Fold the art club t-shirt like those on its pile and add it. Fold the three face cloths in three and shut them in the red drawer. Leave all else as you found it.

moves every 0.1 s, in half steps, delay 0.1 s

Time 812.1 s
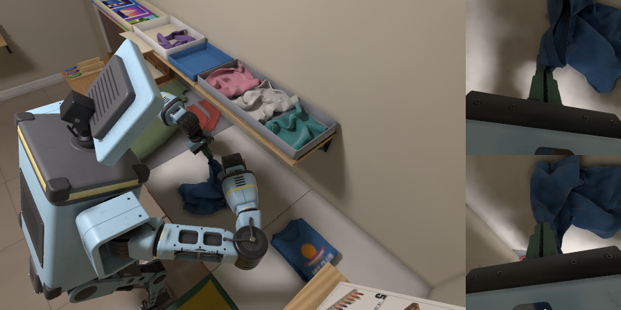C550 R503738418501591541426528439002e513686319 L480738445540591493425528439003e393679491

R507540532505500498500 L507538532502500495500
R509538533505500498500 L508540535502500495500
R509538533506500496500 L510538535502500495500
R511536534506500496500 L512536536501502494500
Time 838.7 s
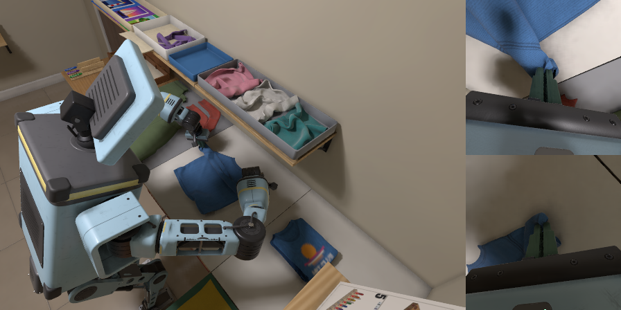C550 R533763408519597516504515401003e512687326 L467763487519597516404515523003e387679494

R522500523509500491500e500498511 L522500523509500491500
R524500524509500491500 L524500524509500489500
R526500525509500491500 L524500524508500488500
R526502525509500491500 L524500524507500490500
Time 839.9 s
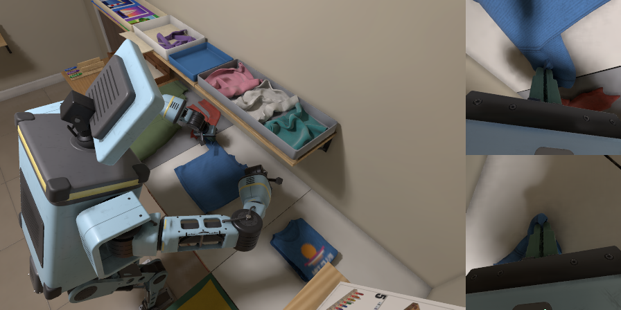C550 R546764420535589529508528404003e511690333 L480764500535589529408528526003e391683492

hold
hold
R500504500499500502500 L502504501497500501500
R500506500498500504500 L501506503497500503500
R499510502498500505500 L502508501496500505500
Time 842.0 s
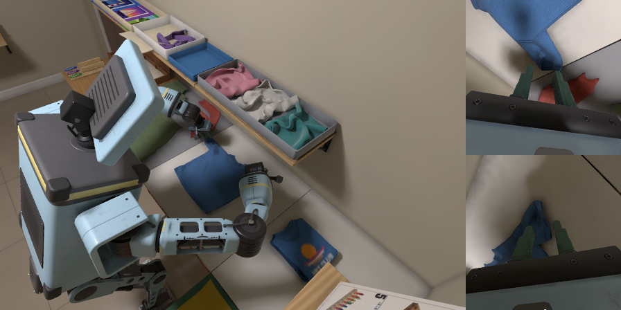C550 R540755414528593525511523403034e513684326 L473755496531592523407523530034e385675495

R435490479490482507500 L456488452496516509500
R429492477490484507500e501486483 L456488447496518509500e479482508
R428492474492484507500e501486483 L455492449495518511500e481482507
R427492476492484507500 L458494448495518511500e487486505
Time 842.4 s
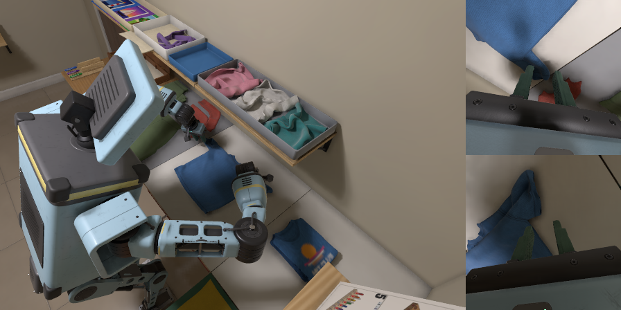C550 R526753409521595522523517404034e513681322 L464752486527595517411518541034e380672498

R427494476490482507500 L459498446495516511500
R431496478490482507500 L460498449496516509500
R436500477492482507500 L463500455494518508500
R439502479491482509500 L466500458491518509500
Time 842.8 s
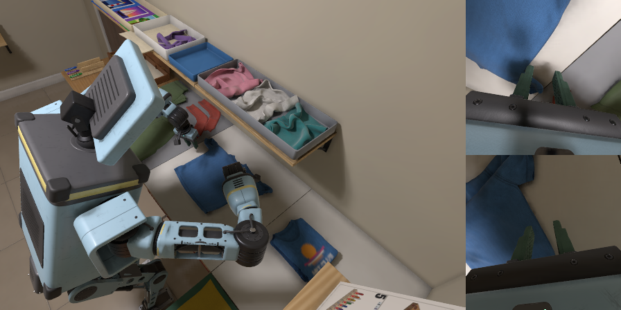C550 R510751403514597519535513407034e513680319 L454751474521597511416513552034e377670499

R442504478490484513500 L469504457491518511500
R444506479492484514500 L468506459491516511500
R444510479492482514500e500500500 L468508459489516510500e497498501
R444512479492482514500e500500504 L469510462490518508500
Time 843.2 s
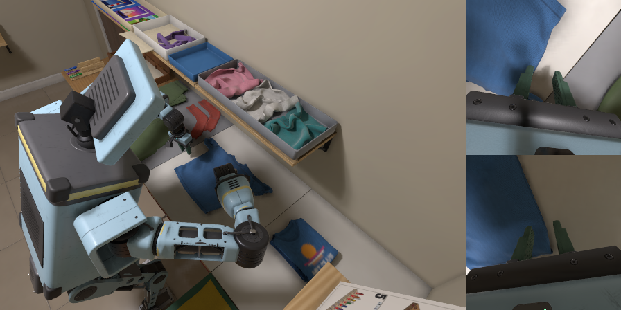C550 R498752399504599514545510412034e513680318 L447752465515599502422510562034e375671499

R447510482492482514500 L471512463491518509500
R450514484492484514500 L472514465491516509500
R457514487493486510500 L476512470492514507500
R464512488494488508500 L480512476492512507500
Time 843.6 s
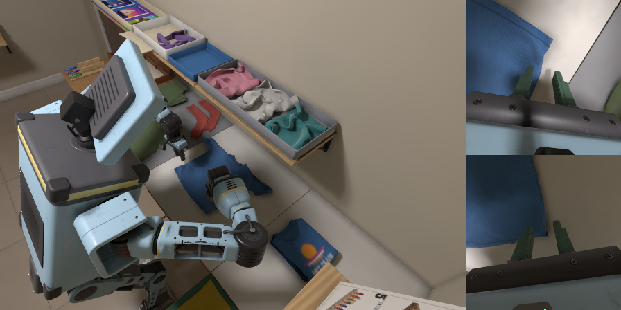C550 R486755395493599507556510418034e513681319 L441754457508599494430510571034e375671499

R470510489496490509500 L485512480493510506500
R475508491497492507500 L489510482496508505500
R481506494498494505500 L491508485496508505500
R490504498498496504500
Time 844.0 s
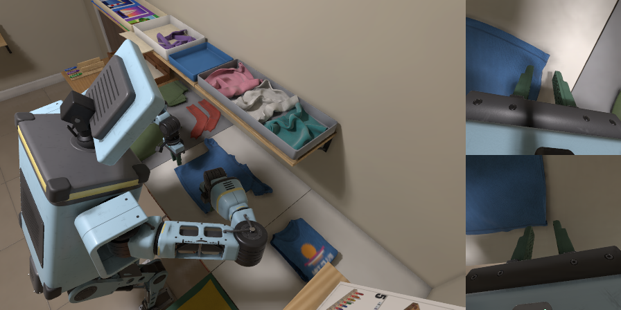C550 R479757392486599503561511422034e513683321 L437757452503599489436511576034e376673499

L498502499
R500500500
hold
R500502500 L500502500
R502512501497502497500 L500514500502500501500
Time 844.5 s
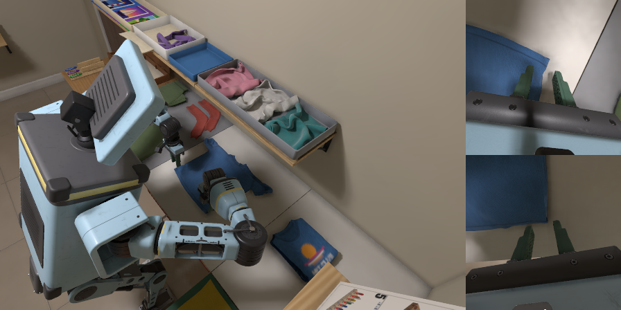C550 R478758392485599502563511423034e513684321 L437757451501599487437511577034e376674499

R502524501496504494500 L501526498505500502500
R501530503496506494500 L501532498507500503500
R499530502496506494500 L502532496505500502500e521508492
R500530500497506492500 L500532496505500502500
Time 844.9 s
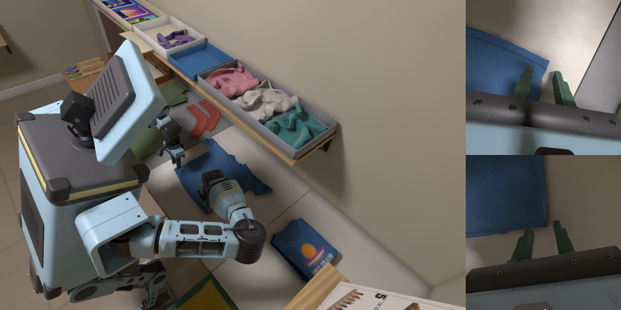C550 R478762392488599500561508421034e513686323 L437762451500600490437507577034e379676498

R500528500497506492500 L500528496505500502500
R500518500 L499518497
L500506500502500501500
hold
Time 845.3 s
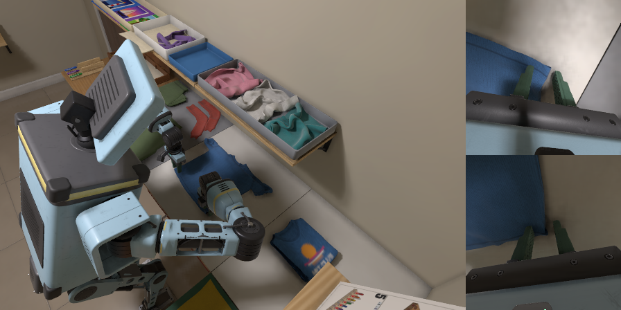C550 R478767392492600498558503419034e512689326 L437768450498600494437504577034e383678496

hold
hold
R500502500 L500504500
R500506500 L500506500
R500508500 L498506499
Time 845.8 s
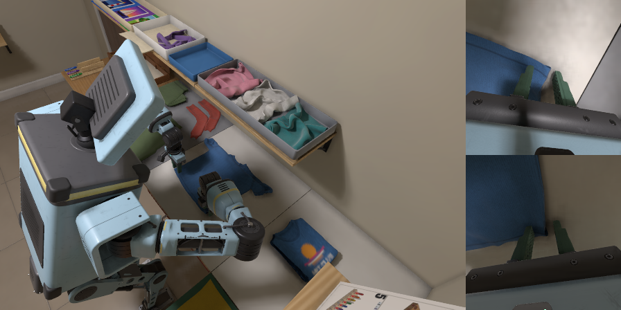C550 R478768392492600498558503419034e512689326 L437768451498600494437503577034e383679496

R500506500 L500506500
R500506500 L500506500
L500504500
hold
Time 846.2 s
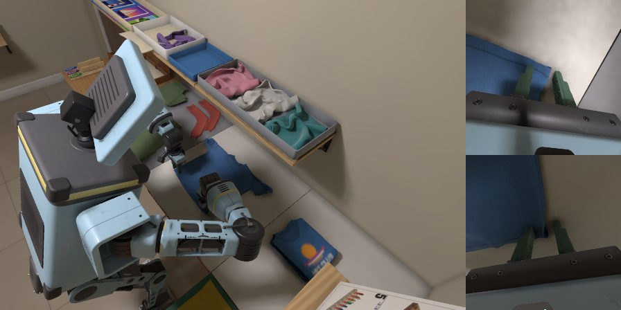C550 R478769392492600498558503419034e512689326 L437769450498600494437503577033e383679496

R500502500 L500502500
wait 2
R500502500498500499495 L500502500500500500495
R497504501 L501504498
R497504503500500500494 L502504496500500500493
R497504503 L503504497
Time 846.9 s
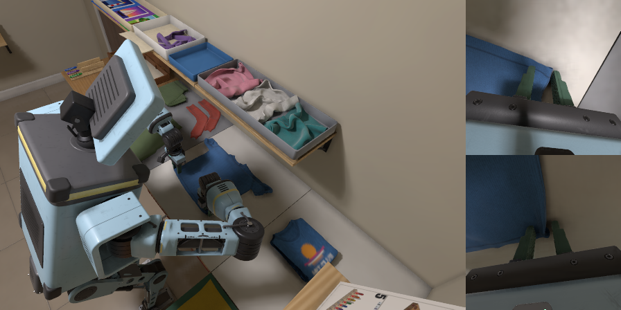C550 R477769392493600498558503419023e512690327 L437769450499600494437504577023e383679496

R498504504499500502494 L503504497500500500494
R498504504 L502506496
R498506504498500499494 L502506496501500503494
R496506505 L502504495
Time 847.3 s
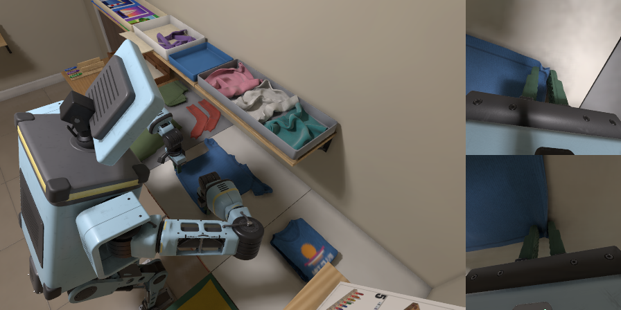C550 R477769393492600498558503419017e512690327 L437769450499600494437504577017e384680496

R497506503500500500497 L502506496500500500497
R497504503 L503506497500500500500
R497504503500500500495 L502506496500500500495
R498506505 L504504495
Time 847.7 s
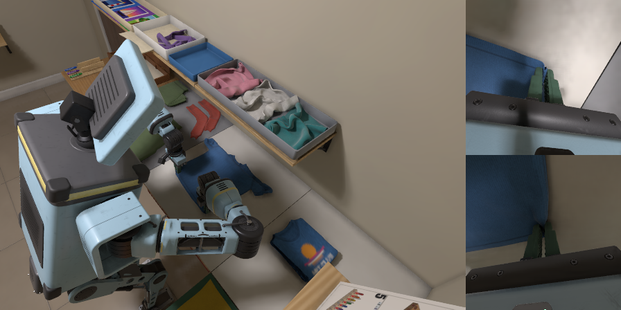C550 R477769394493600498558503419007e512690328 L438769449499600494437504577006e385680495

R498506504
L501506498
hold
hold
hold
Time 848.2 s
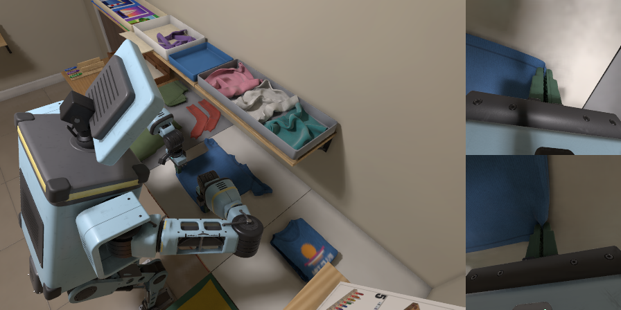C550 R476769394493600498558503419003e512690329 L439769448499600494437504577003e385680495

hold
R497504501
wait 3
R500498500 L498496499
R502490501 L495486498
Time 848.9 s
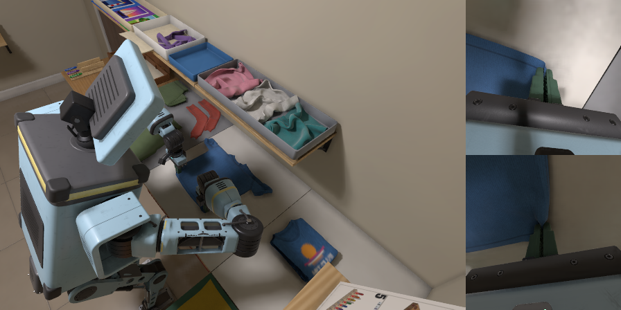C550 R476769395493600498558503419003e512690329 L439769448499600494437504578003e385680495

R502486501 L494482495
R499486497 L491484491
R500488491 L485490489
R499492488 L482494485
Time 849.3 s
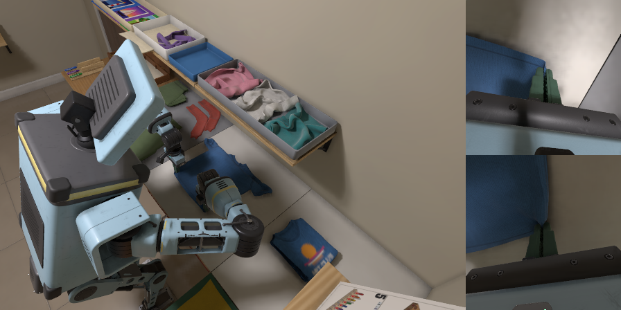C550 R476766394493600498558503419003e512689329 L437766447499600494437504577003e384678495

R498496490
L495500496
hold
L500500500
